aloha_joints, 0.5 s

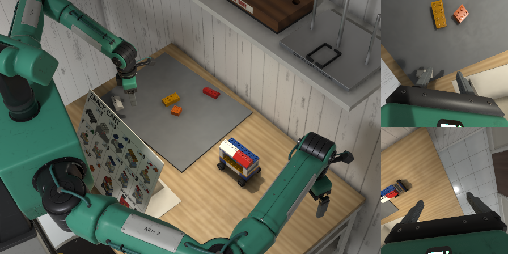R joints 97 55 -93 83 -87 92 -152, 655 -412 321, 0 0 -100, 0 -100 0, 110. L joints 84 73 -112 127 71 -69 42, 408 346 118, 0 0 -100, -28 -96 0, 62. Torso joints 728. Base. Camera 116 -1002 1580, 22 59 -78, 90 -42 -6
[1.469, 1.268, -1.960, 2.208, 1.240, -1.202, 0.725, 0.56, 1.686, 0.961, -1.632, 1.447, -1.510, 1.611, -2.657, 1.00, 0.728, 0.000, 0.000, 0.000]

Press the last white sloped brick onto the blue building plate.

[1.381, 1.502, -1.984, 2.178, 1.189, -1.096, 0.678, 0.56, 1.685, 0.958, -1.632, 1.442, -1.511, 1.610, -2.659, 1.00, 0.728, 0.000, 0.000, 0.000]
